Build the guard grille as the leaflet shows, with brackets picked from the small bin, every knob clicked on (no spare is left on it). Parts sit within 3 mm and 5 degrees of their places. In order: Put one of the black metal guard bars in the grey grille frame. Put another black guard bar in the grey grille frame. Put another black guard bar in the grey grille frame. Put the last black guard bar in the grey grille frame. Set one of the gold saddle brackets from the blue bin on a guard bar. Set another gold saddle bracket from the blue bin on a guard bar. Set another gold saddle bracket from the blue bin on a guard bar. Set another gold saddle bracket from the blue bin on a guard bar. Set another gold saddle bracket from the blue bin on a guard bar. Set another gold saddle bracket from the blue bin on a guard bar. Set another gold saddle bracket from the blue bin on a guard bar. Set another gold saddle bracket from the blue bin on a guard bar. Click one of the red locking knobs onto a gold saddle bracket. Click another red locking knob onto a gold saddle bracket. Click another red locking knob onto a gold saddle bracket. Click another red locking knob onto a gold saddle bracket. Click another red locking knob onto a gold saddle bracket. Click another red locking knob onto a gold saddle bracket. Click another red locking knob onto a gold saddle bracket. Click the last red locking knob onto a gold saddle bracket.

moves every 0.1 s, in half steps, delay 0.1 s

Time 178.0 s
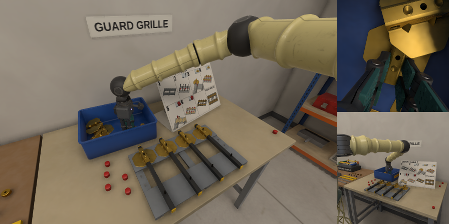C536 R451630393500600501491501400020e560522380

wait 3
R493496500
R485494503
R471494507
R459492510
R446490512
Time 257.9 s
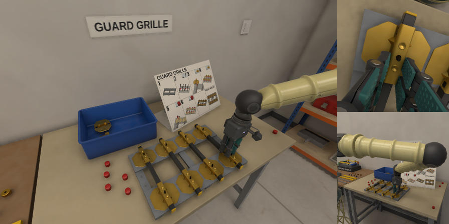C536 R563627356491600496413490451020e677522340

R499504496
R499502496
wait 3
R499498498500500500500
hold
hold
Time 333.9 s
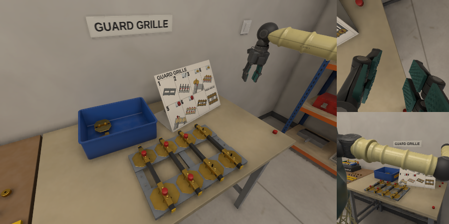C536 R616585450498600506599502489044e681531334

R447486420499494503500
R453492421497494502500
R459492424497494502500
R464490428498496501500
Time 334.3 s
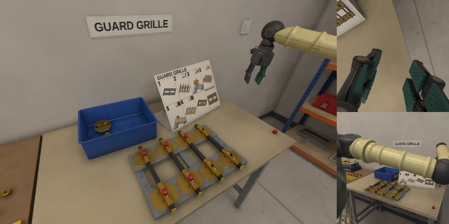C536 R613582437498600506599503488044e686533328

R469490434498500501500
R475492440498500501500
R480492444497502502500
R488494448497504502500
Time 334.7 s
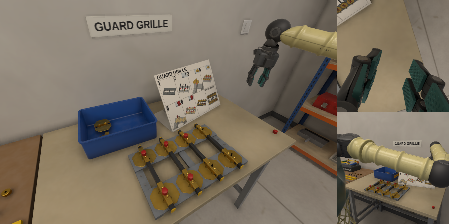C536 R609579422498600507599503486044e689534322

R495496453497506502500
R498498453
R499500455497506499500
R498500461497506499500e497516499
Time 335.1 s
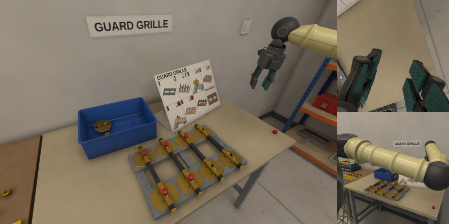C536 R608577411498600507598503483044e692535317

R498502468
R499504477497504502500
R502506489
R504508499
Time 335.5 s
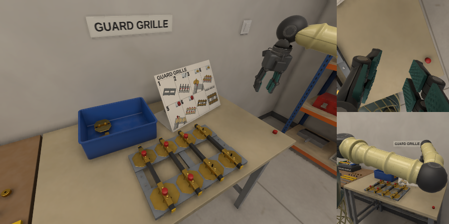C536 R607575402498600506598503479044e693537314

hold
R505510511
hold
R503506505500500500500
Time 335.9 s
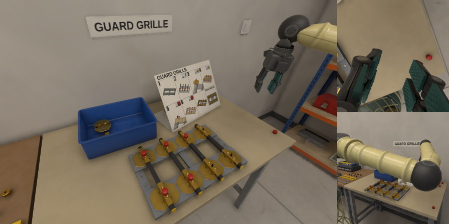C536 R608576402498600505598503479044e693538315

hold
R495494492
R491492489 B500500499
hold
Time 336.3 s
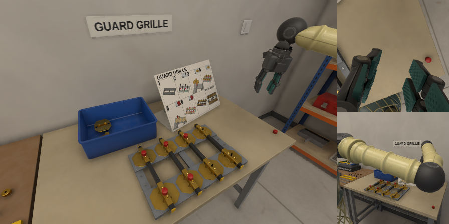C536 R608578404498600505598503479044e693537315

B500500498
R495494492 B500500497
R491496494 B500500497
R489498498500498500500 B500500497
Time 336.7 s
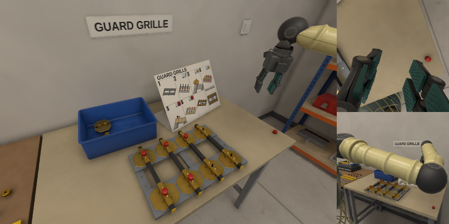C536 R609576403498600506598503478044e694537314

R490500499 B500500496
R491502501 B500500495
R491504504500498500500 B500500495
R487504506 B500500494
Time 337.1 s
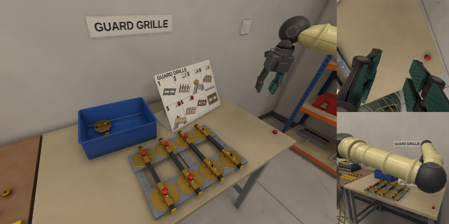C536 R609576402498600506597503478044e695537314

R484504505500498500500 B500500494
R487506506 B500500493
R486506507500498500500 B500500493
R484504508 B500500492
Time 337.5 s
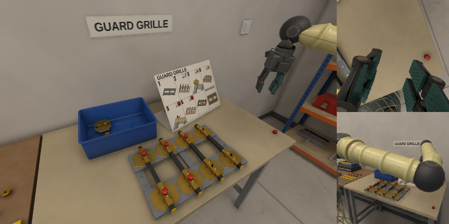C536 R610576402498600506597503478044e695537315

R479502509500496500500 B500500492
R477500505 B500500491
R474498500500496500500 B500500491
R474496498500496500500 B500500490
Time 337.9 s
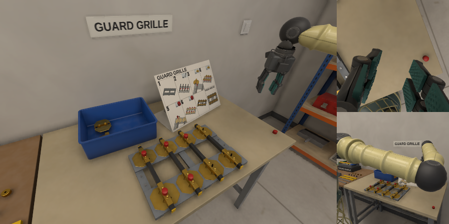C536 R611577403498600506597503477044e697536316

R472496497500496500500 B500500490
R467496498501496502500 B500500489
R465496497501496502500 B500500489
R466496499500496500500 B500500488
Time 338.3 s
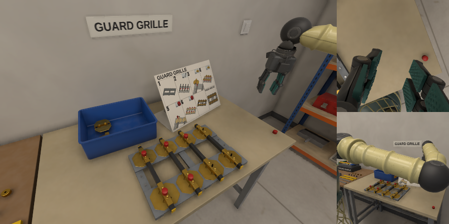C536 R611577403498600506597503477044e698535316

R467496500500496500500 B500500488
R465498501500496500500 B500500487
R461498502500494500500 B500500487
R461500502500494500500 B500500486
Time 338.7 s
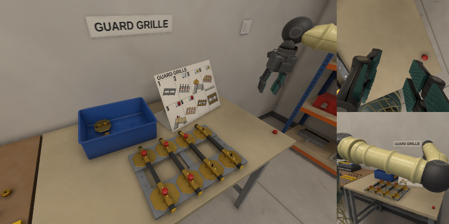C536 R612577402498600505597503477044e700534317

R460500505500494500500 B500500486
R462500504500496500500 B500500486
R458500506500494500500 B500500485
R457502507500494500500 B500500484
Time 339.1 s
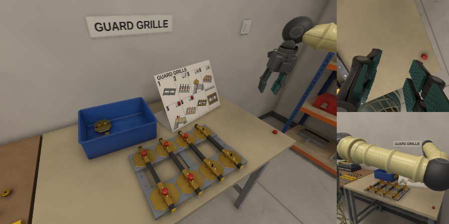C536 R612576402498600505597503477044e702532318

R457502507500494500500 B500500484
R457502507500494500500 B500500484
R454500506501494502500 B500500484
R452500507501494502500 B500500483
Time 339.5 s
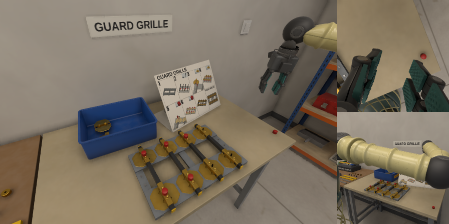C536 R613576402498600505597503476044e704530319

R452500507500492500500 B500500482
R452500507500492500500 B500500482
R449500507500494500500 B500500482
R447500506500494500500 B500500481
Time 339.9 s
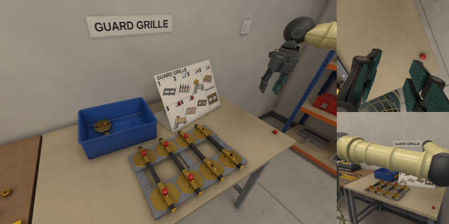C536 R614577402498600505597503476044e705527320

R445500507501492502500 B500500481
R445498507501492502500 B500500481
R444498506500492500500 B500500480
R442500507500492500500 B500500480
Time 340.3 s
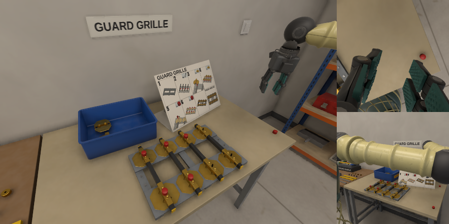C536 R614576402498600505597503476044e707524322

R442500507500492500500 B500500480
R441498508500492500500 B500500479
R439498506500492500500 B500500479
R437498506501492502500 B500500479
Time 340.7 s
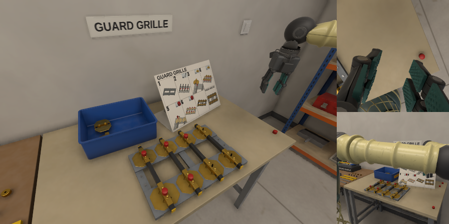C536 R615577402498600505597503476044e709520323

R435498507503492501500 B500500478
R438498507502492499500 B500500478
R438500507500492500500 B500500478
R433500508500490500500 B500500477
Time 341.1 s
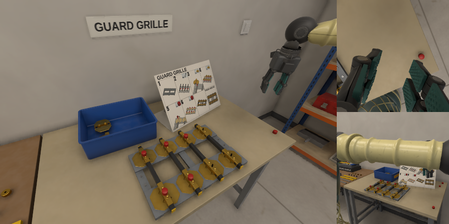C536 R615576402499600506597503475044e710515324

R434498510500490500500 B500500477
R434498510501492502500 B500500477
R432502509501492502500 B500500477
R432502509500490500500 B500500477
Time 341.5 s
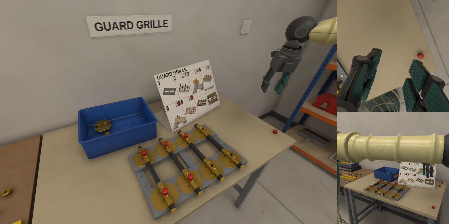C536 R615576401499600506597503475044e711510325

R433500511500490500500 B500500476
R434500512501490502500 B500500476
R436500511501490502500 B500500476
R434500512498490501500 B500500476
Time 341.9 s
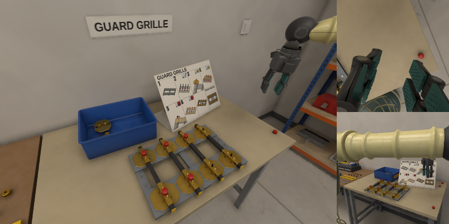C536 R615576401499600506597503476044e711505326

R434502512498492501500 B500500475
R431500512500492500500 B500500475
R427496510503490501500 B500500475
R425496509501488502500 B500500475
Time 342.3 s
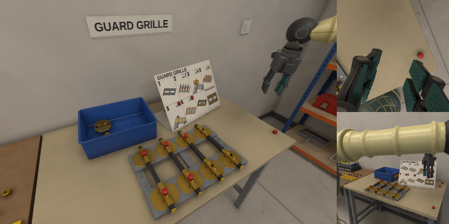C536 R616577402499600506597503475044e711500326

R425498509500490500500 B500500475
R426498511500490500500 B500500475
R427498512500490500500 B500500475
R427498512501490502500 B500500475
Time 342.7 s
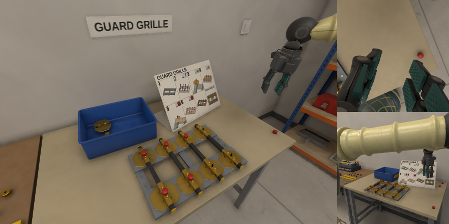C536 R616577402499600505597503475044e710496326

R426498511501490502500 B500500474
R425498509500490500500 B500500474
R426498511500490500500 B500500474
R424500512500490500500 B500500475
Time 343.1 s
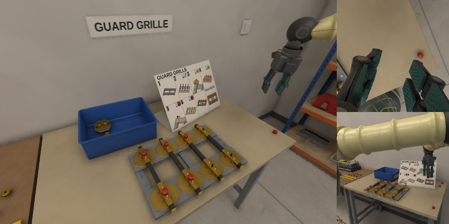C536 R616576401499600505597503475044e709493326

R424500512501490502500 B500500475
R424498512503490501500 B500500474
R426498511502490499500e450498540 B500500474
R426498511500490500500 B500500474
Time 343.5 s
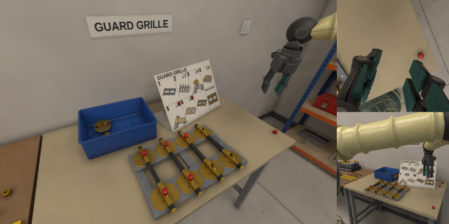C536 R616576402499600506597503475044e708491325

R426500511500488500500 B500500474
R424500512500488500500 B500500475
R421500511501490502500 B500500475
R423500510501490502500 B500500474
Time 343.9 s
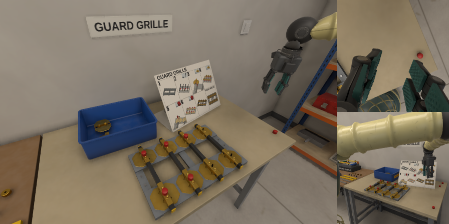C536 R615577401499600505597503476044e706490324

R426498511500490500500 B500500474
R427498512500490500500 B500500474
R425498513501490502500 B500500474
R424498512501490502500 B500500475
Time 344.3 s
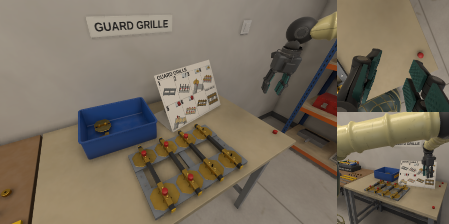C536 R616577401499600505597503475044e705489322

R423498510500490500500 B500500475
R424500512500490500500 B500500475
R427500512500490500500e450506533 B500500475
R428500511502490499500 B500500475
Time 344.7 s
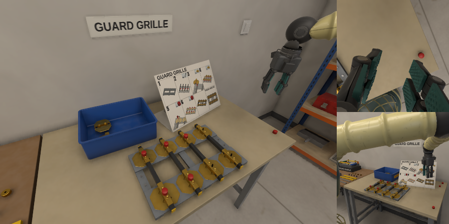C536 R615577402498600505597503475044e703489320

R427500510503490501500 B500500475
R426498511501490502500 B500500475
R427498512500490500500 B500500475
R428500511500490500500 B500500476
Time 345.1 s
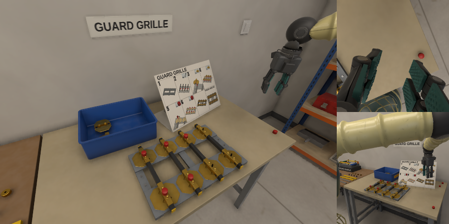C536 R615576401498600505597503475044e701489318

R428500511500490500500 B500500476
R427500510500490500500 B500500476
R427500510501490502500 B500500476
R428500511501490502500 B500500477
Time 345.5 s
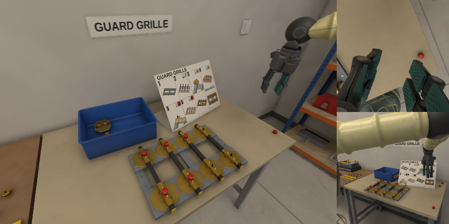C536 R615577401498600505597503475044e698490316

R431498512500490500500 B500500477
R431498512502490499500 B500500477
R432500509502490499500 B500500477
R433500511500492500500 B500500477
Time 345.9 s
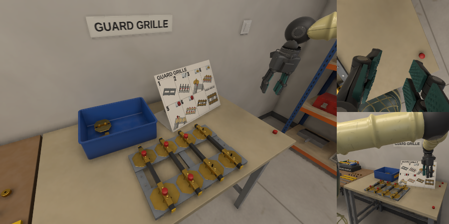C536 R614577401499600506597503476044e696490314

R434500510500492500500 B500500477
R434500510501490502500 B500500478
R433498511501490502500 B500500479
R433498511500492500500 B500500479
